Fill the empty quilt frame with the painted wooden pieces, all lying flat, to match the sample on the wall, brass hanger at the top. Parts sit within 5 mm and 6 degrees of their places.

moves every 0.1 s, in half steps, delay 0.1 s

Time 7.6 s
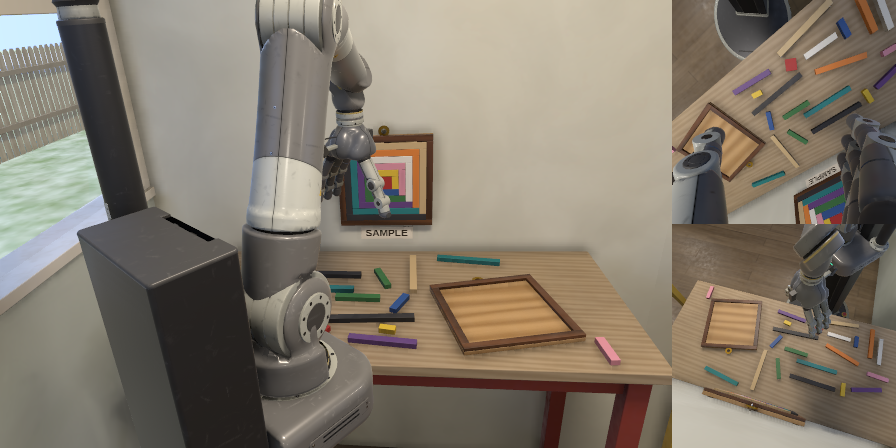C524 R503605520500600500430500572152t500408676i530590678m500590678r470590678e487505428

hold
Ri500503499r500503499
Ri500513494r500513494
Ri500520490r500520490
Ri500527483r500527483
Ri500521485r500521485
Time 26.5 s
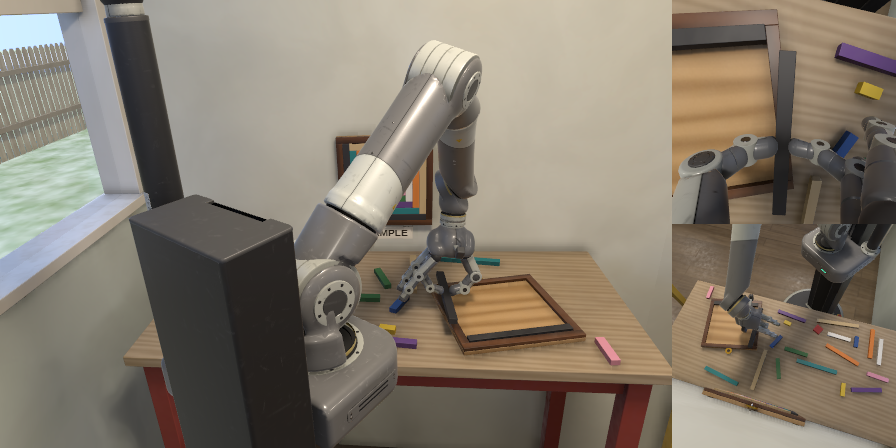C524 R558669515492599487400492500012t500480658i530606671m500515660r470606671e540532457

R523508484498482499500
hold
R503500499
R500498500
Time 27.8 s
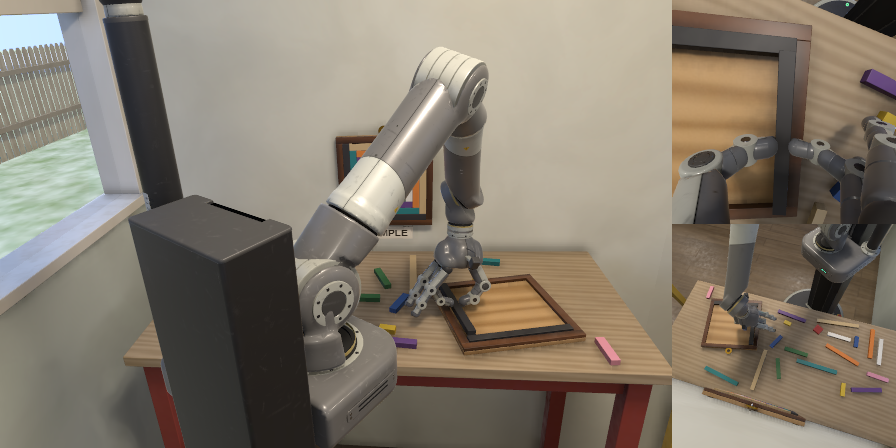C524 R561674511494598483401492489012t500480658i530606671m500515660r470606671e543535458

R496510499
R497506498
hold
hold
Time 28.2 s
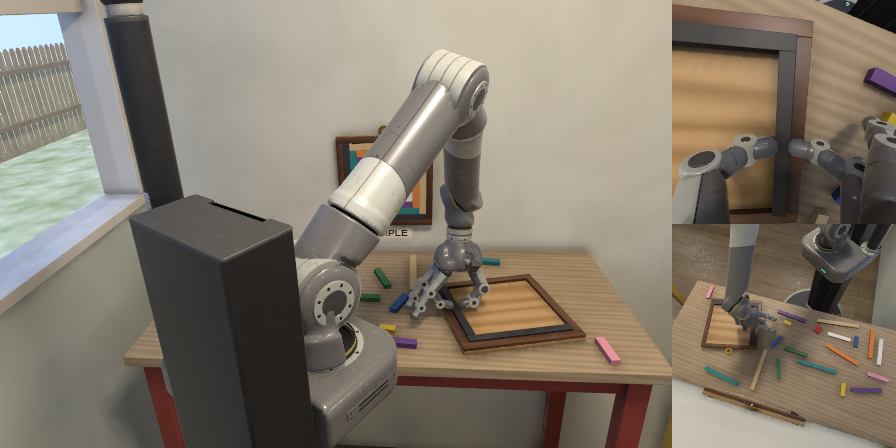C524 R561676511494598483401492489012t500480658i530606671m500515660r470606671e544536459

hold
Rt500502499i500499500m500498500r500499500
Rt500501500i500499500m500500501r500499500
Rt500498500i500501500m500502500r500501500
Rt500497500i500501500m500503499r500501500
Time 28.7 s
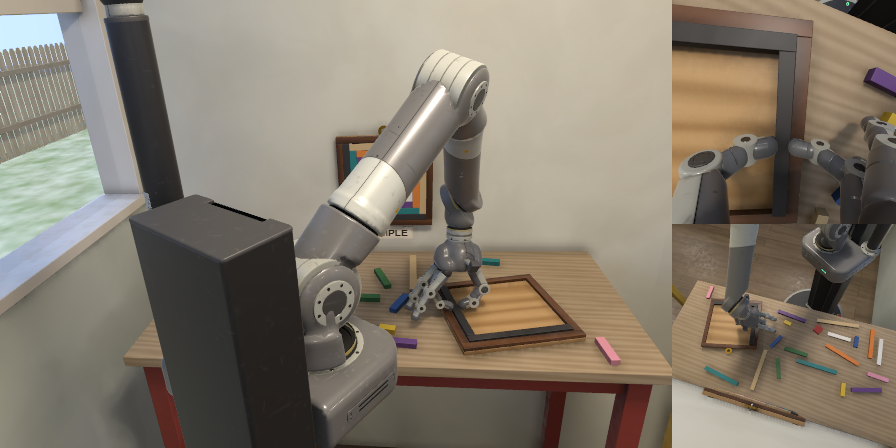C524 R561676511494598483401492489012t500480658i530605671m500515661r470605671e544536459

Rt500495500m500505499
Rt500497500i500505496r500505496
Ri500512492m500503500r500512492
Rt500500499i500514490r500514490
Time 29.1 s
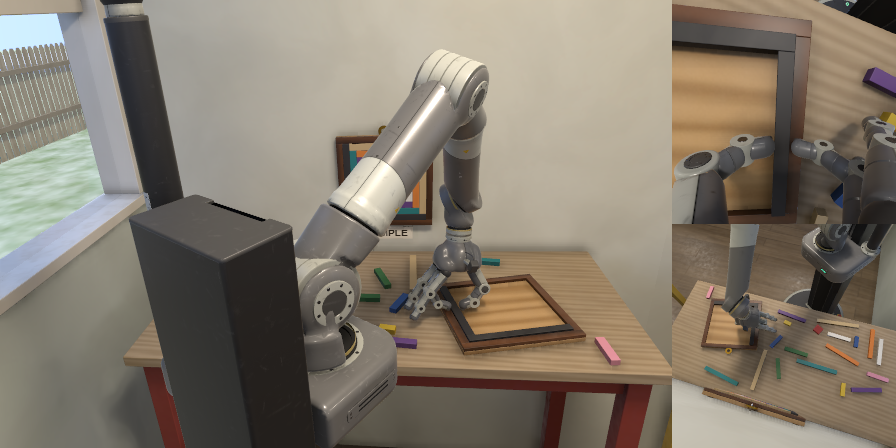C524 R561676511494598483401492489020t500476659i530607670m500520660r470607670e544536459

R500492500i500511492r500511492
R500478500i500506495r500506495
R493468503500506500500
R484466506500514500500i500502498r500502498
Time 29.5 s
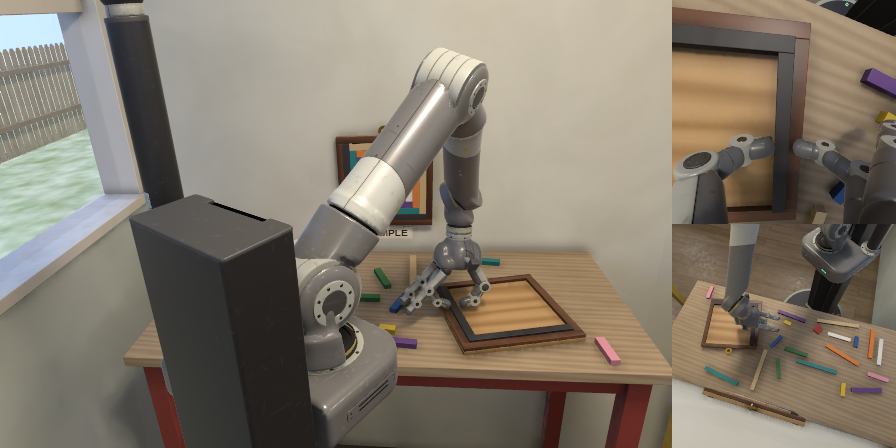C524 R561674511494598483401492489021t500476658i530622659m500521660r470622659e543534458

R465472515502524501500
R443482527502540501500i500501499r500501499
R423492535500550500500
R409498542499554502500
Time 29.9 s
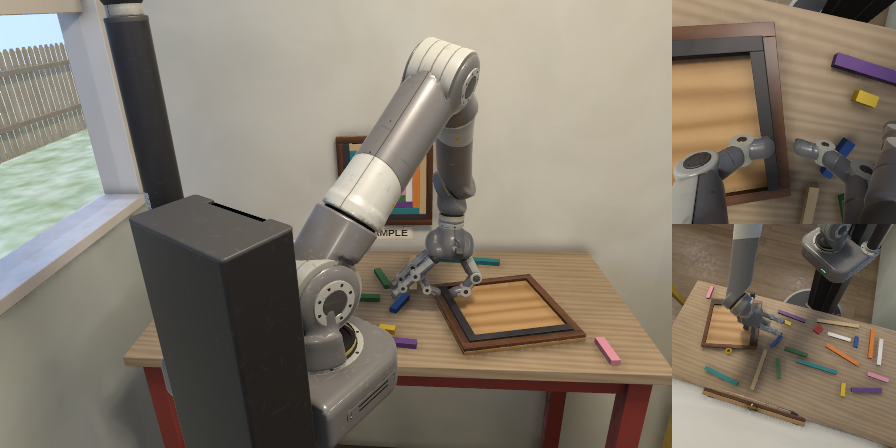C524 R553668515491599486401492509021t500476658i530624658m500521660r470624658e539530457

R402500545501556503500
R402500545502558501500
R400500544500558500500
R399498545502556501500
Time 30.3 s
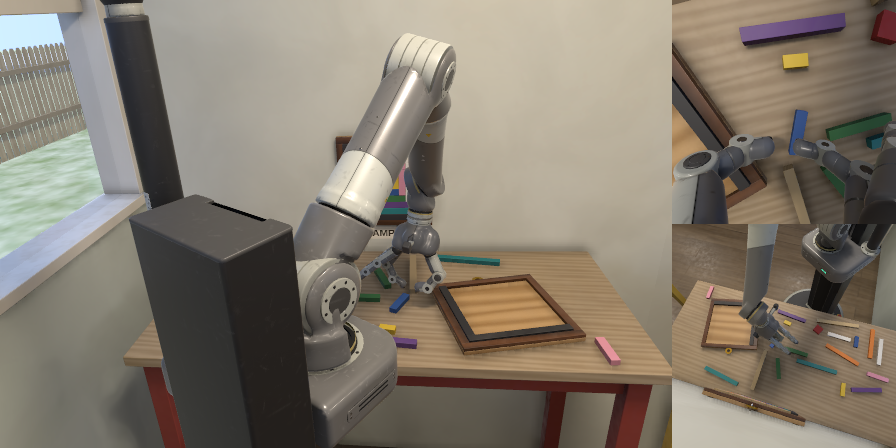C524 R532668525485598491414492550021t500476658i530625657m500521660r470625657e531528463

R399498545503556499500
R401500542503556499500
R400500544502556501500
R399498545502556501500
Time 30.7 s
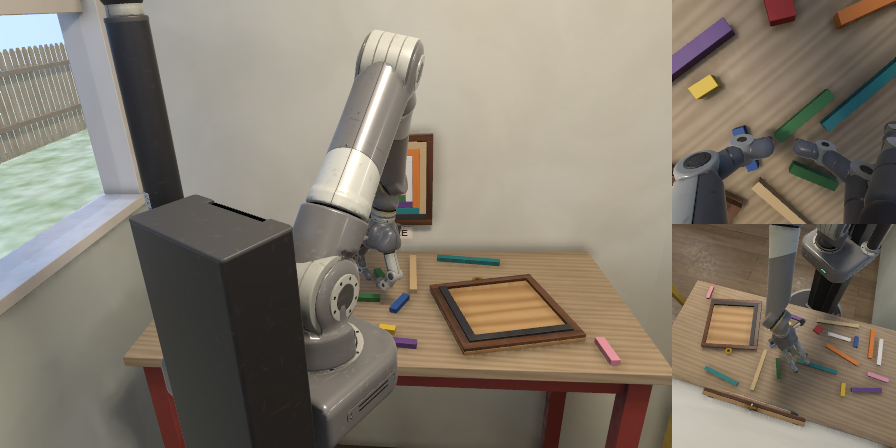C524 R510668535484599498443492582021t500476658i530625657m500521660r470625657e519526469

R402502545503556499500
R401508542503558499500
R411514539502554501500
R427522533500546500500
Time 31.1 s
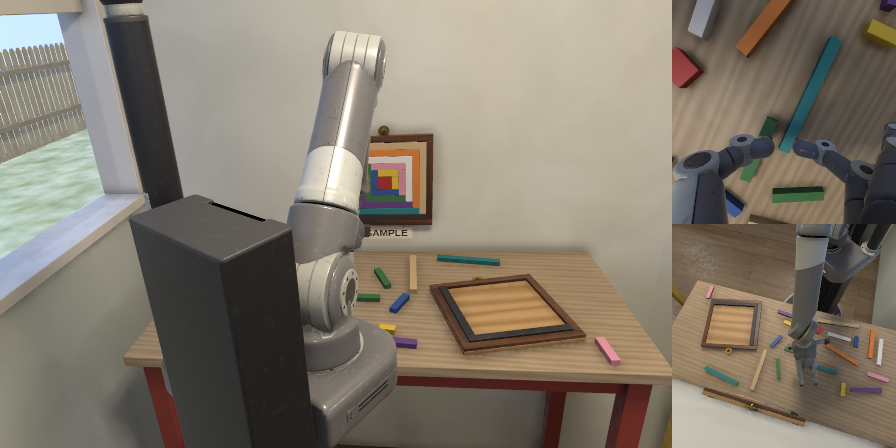C524 R489668545485599506483492598021t500476658i530625657m500521660r470625657e504526476

R448524523501536498500
R467518514503524499500
R481510507502514501500
hold
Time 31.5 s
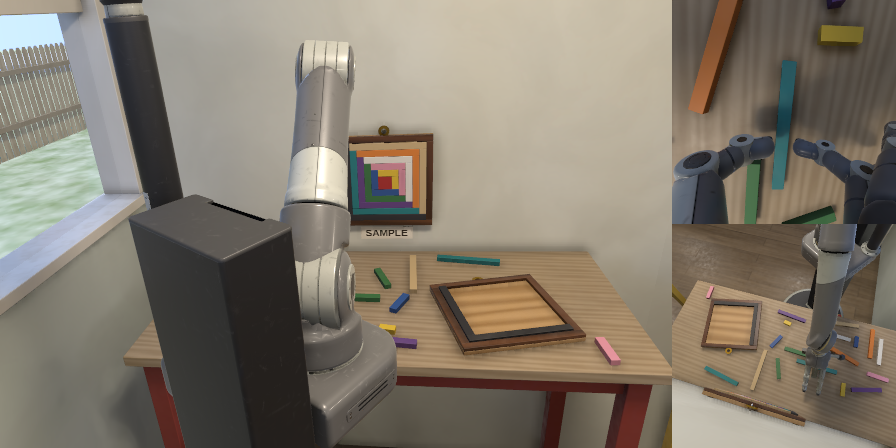C524 R476673551487599510512492599021t500476658i530625657m500521660r470625657e493529481

hold
hold
R498516499
R497530501
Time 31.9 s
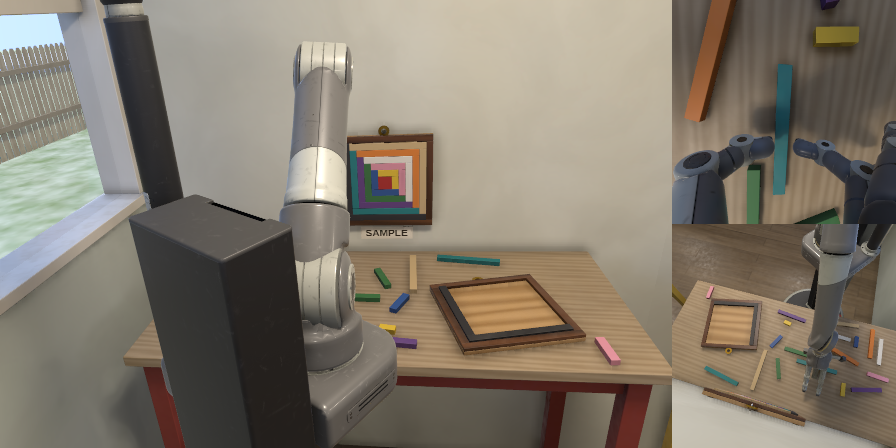C524 R475674551487599510514491599021t500476658i530625657m500521660r470625657e492530482

R499530502501498498500
R500518500
R498508499502500501500
hold
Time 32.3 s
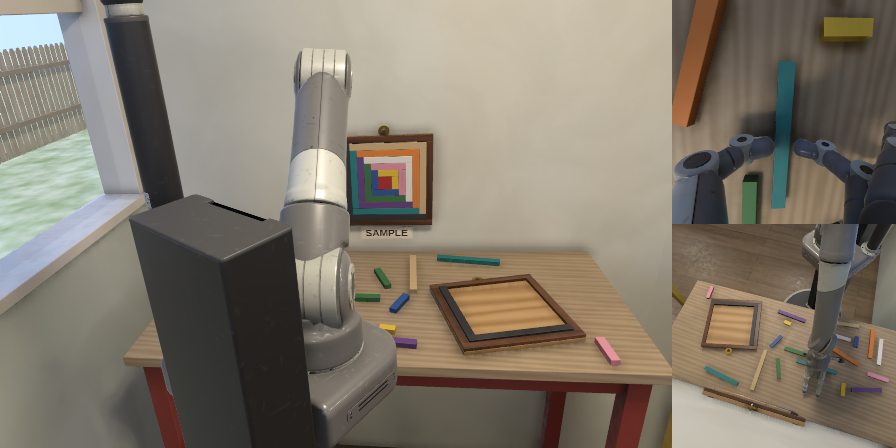C524 R475679551488599511513491599021t500476658i530625657m500521660r470625657e492532485

hold
R501500498
Rt500504500m500496500
Rt500505500m500495500
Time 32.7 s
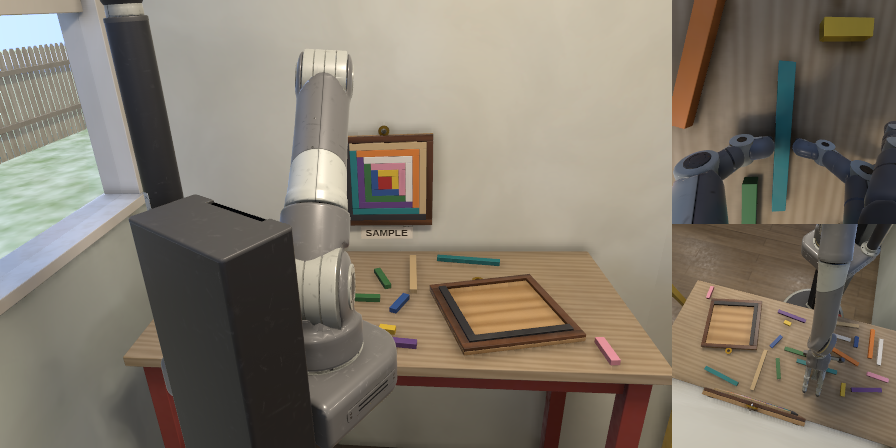C524 R475679551487599511514491599021t500476658i530625657m500521660r470625657e492532485

Rm500495500
Rt500504500m500495500
Rt500500501m500495500
Rt500500499i500499501m500498498r500499501
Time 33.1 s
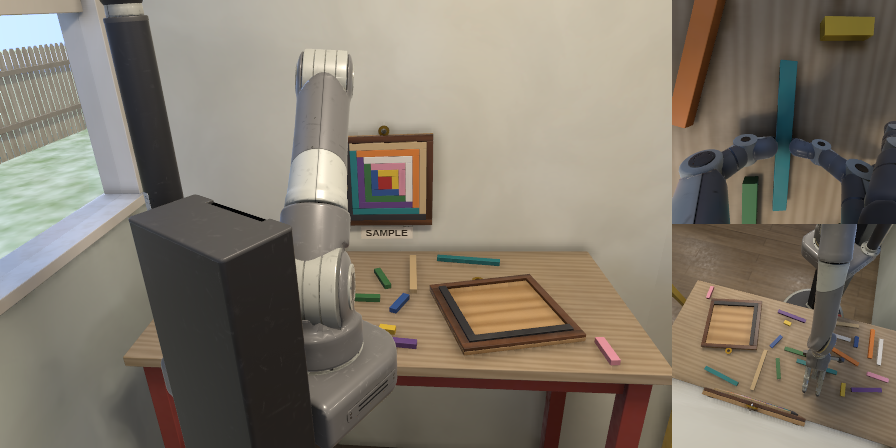C524 R475679551487599511514491599013t500480658i530625657m500516660r470625657e492532485

R500500500t500501498i500494505m500496497r500494505
R500494500i500493506r500493506
R500484500t500503499i500492506m500496499r500492506
R500474500i500492506r500492506
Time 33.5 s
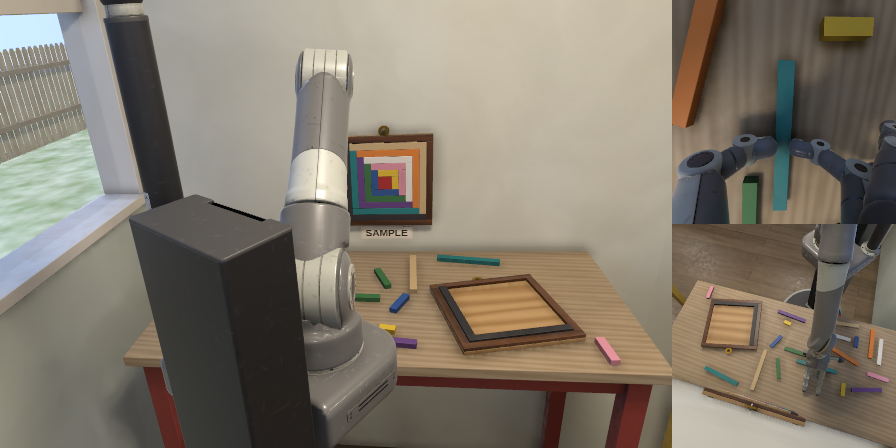C524 R475679551487599511514491599012t500480657i530620661m500515660r470620661e492532484

R500470500i500492506r500492506
R503468499i500492505r500492505
R508470496
R526470486500498500500
